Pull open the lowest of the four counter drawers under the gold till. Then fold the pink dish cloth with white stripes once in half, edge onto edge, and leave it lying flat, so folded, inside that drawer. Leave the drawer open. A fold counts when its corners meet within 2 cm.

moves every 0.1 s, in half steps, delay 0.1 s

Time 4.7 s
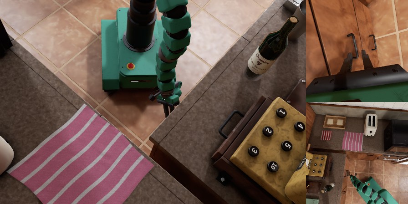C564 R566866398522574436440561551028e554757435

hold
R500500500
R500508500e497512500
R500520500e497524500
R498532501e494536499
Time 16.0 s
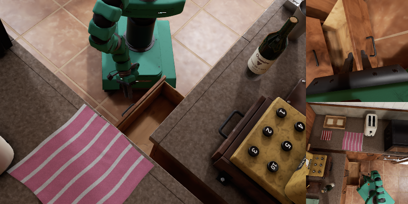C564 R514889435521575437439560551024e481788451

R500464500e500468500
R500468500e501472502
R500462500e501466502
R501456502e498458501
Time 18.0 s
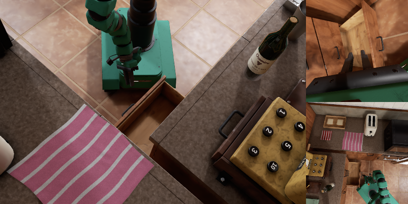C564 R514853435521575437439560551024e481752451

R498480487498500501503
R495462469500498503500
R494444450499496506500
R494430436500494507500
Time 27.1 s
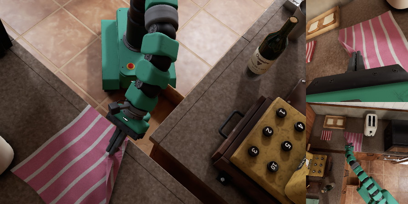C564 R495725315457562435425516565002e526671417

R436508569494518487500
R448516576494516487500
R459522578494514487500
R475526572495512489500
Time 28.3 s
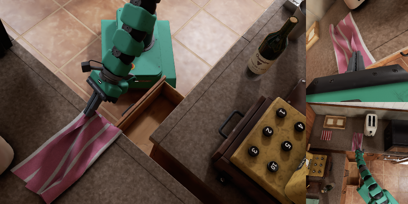C564 R477734345454564438445534576002e521658434

hold
R505508504
R512520506
R515524507
R513520508
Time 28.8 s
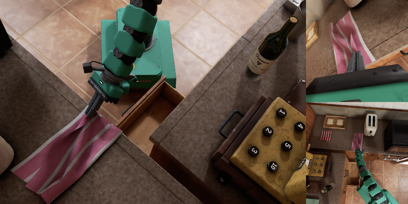C564 R479736346454564438445534576002e523660434

hold
R504502502
hold
hold
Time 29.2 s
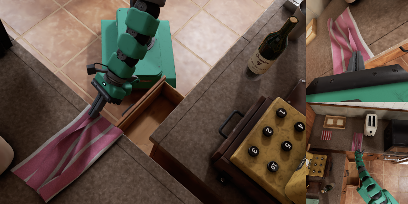C564 R480739346454564438445534576002e525662434

hold
R500496500500502500524
hold
hold
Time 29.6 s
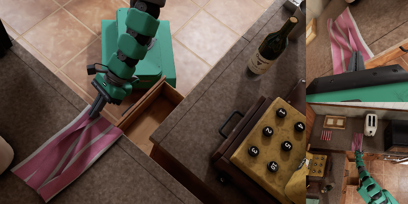C564 R480739346453564439445534576002e525662434

hold
R500500503504498502500
R500500503513498508500
R498500504522498511500
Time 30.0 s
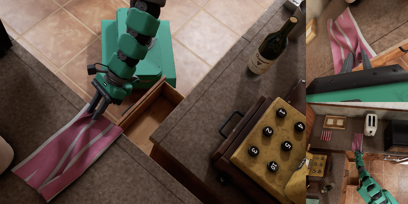C564 R481739347453564440444531577026e525662434

R499500506529496514500
R499498508532496517500
R500496507530496518500
R494496509526496516500
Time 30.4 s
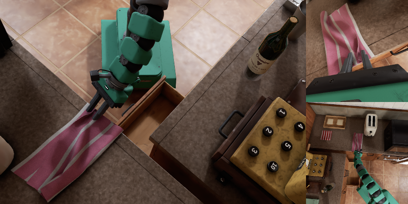C564 R480740348448571452440508579026e524661430

R487498516520498511500
R479500522512500506500
R472498527
R469498529
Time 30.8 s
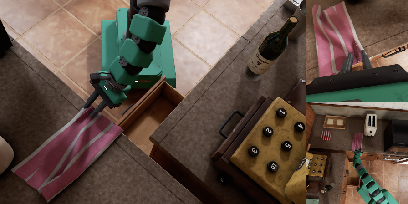C564 R477740351444572460438495578026e524661428

R469498529
R474500523
R488502511
R495494503
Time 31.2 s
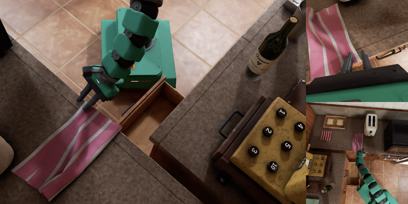C564 R472740356443572460438495579026e520659431

R494476499
R488462486500496500500
R484462463497490502500
R477474436492482503500
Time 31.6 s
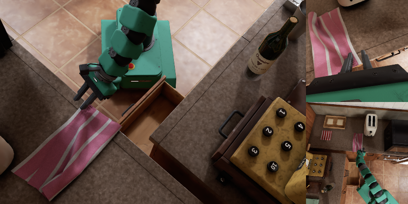C564 R470736354444572459437495577026e518657432

R473486414491474504500
R471496403488470504500
R470498394486468505500
R467494398486468505500
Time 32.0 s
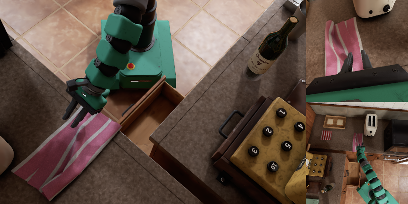C564 R464734335452568445424498565026e510663426

R467496401486468508500
R468496410486472508500
R471502425489478505500
R482512444492484503500
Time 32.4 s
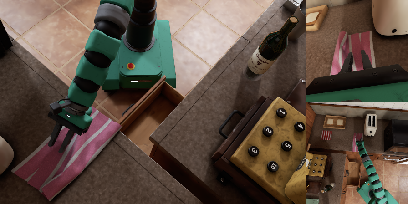C564 R457734315462562431412499548026e500677418

R489520464
R498522480496496501500e481542491
R500512493
hold
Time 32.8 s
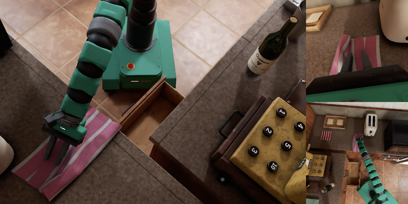C564 R455738308465560428410500543026e494690413

hold
hold
R503498500
R503502498
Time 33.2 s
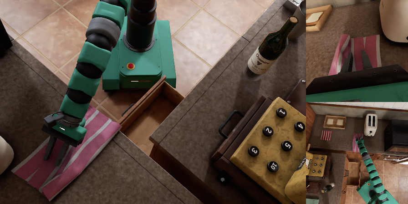C564 R455738308466559427410500543026e494690413

R505506497
R505508497
R505504497
R503504498
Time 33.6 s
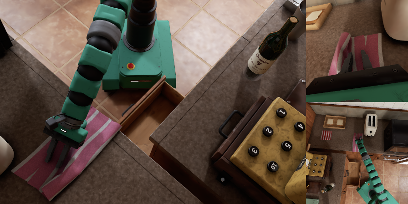C564 R456740307466559427410500543026e494692413

R502504499
R501506502
R500498500
hold
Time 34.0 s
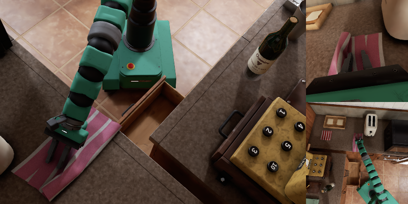C564 R456741307465559427410500543026e494693413

hold
hold
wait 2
R501498502500500500490
R501498502500500500490
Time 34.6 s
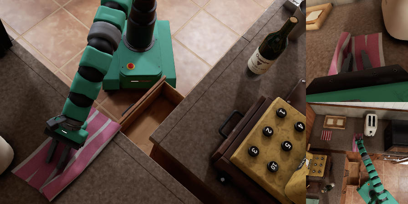C564 R456741307465559427410500543026e494694412

R501500502502500499490
hold
R500502500
R500502500500500500491
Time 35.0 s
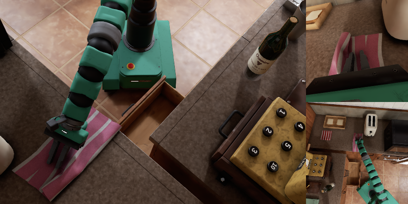C564 R456741307466560427410500543016e494694412

R501502502500500500492
hold
R501504502502500499495
hold
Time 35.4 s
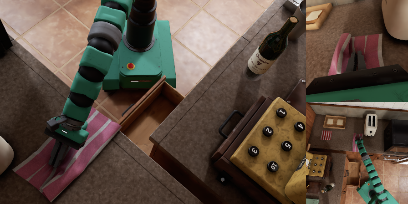C564 R456741307465559427410499543002e494694412

R500502500
hold
hold
hold
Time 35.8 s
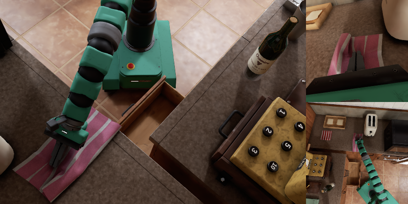C564 R456741306466559427410500543002e494694412

R498494504500506500500
R494484509500512500500
R486480515500518500500
R478482521500524500500
R473490524500528500500
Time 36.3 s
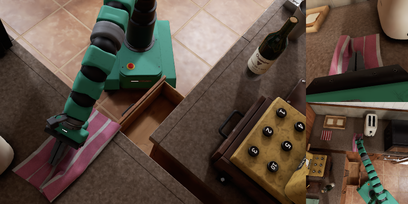C564 R455739308460559430413500549002e497692412

R476494524500528500500
R478498521500524500500
R486500515501520502500
R495508506
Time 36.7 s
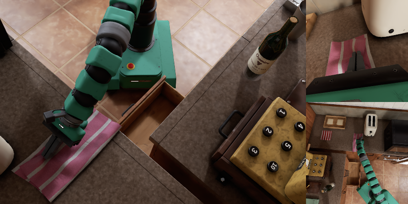C564 R450738312450559437422500563002e501693411

R508512494500504500500
R508508494
hold
hold
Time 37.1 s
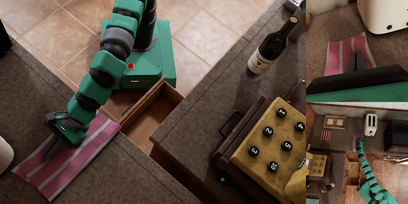C564 R450740312445560442427500568002e503698409

hold
R500498503500500500524
hold
hold
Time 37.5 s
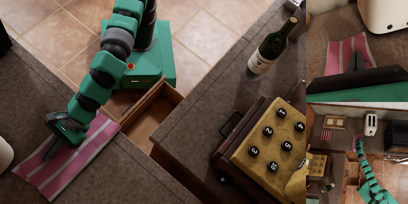C564 R450740312445560441427500568004e503698409

hold
R500494500
R501476502
R505458507502502499500
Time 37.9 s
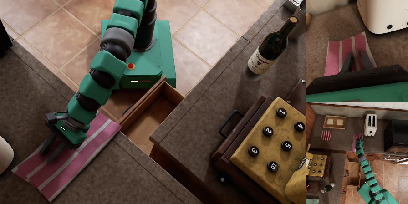C564 R450740312445560441427500568026e503698409

R524456524505504494500
R549474541512508486500
R573488561518510480500
R581496573522512475500
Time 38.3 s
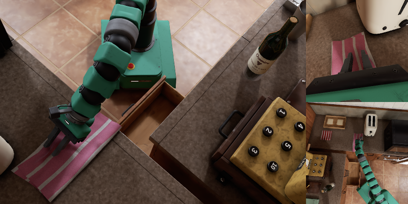C564 R456733317446565446429500570026e507687411

R587498578523514474500
R583502576524514476500
R571508563521510481500
R559516549516508484500
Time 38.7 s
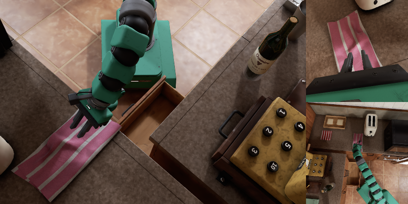C564 R473733332455580461436501577026e515670417

R539522534
R524524520504502495500
R510520510
hold
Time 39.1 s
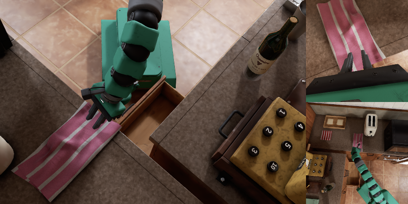C564 R482738340460586468438500579026e518667419

R501496502
hold
hold
hold
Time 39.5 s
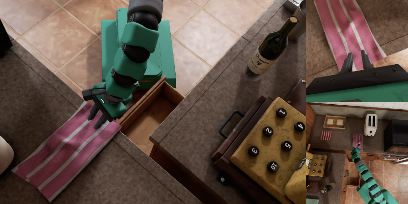C564 R483739340460586468438500579026e518667419

R487494499498494501500
R470490496498488504500
R455492495496486505500
R452498495495488503500
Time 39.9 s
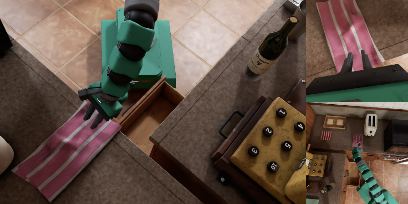C564 R479738340460585465434500575026e516666420

R453504499498492501500
R464506498
R479504498
hold
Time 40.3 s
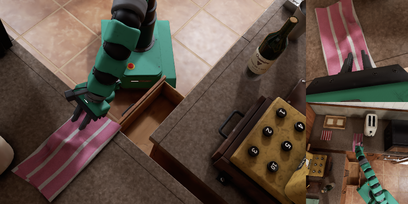C564 R470740339461584463430500572026e509667420

hold
hold
R500498503
R500502503
R500506500
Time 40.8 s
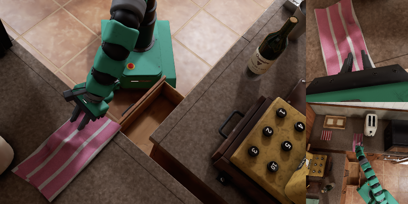C564 R470740339461584462430500572026e509668420

R500508500
R501508502
R501496502
hold
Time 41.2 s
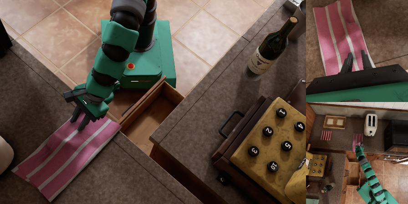C564 R470741339461584462430500572026e509669420

R498498501
hold
hold
hold
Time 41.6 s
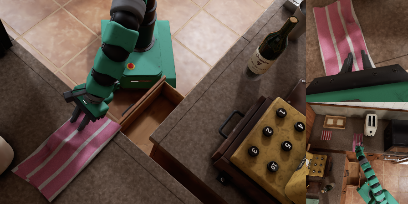C564 R470741339461584462431500572026e509669420

R501498502500500500490
R501498502500500500490
R500500503500500500490
R498502501500500500492
R500502500500500500492
R500502500500500500492
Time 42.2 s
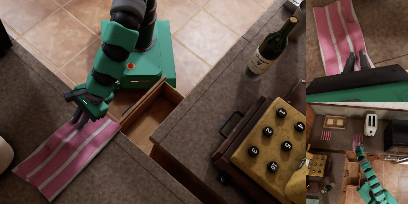C564 R470741339461584462430500572016e509668420

R498502501500500500494
hold
R501504502
hold
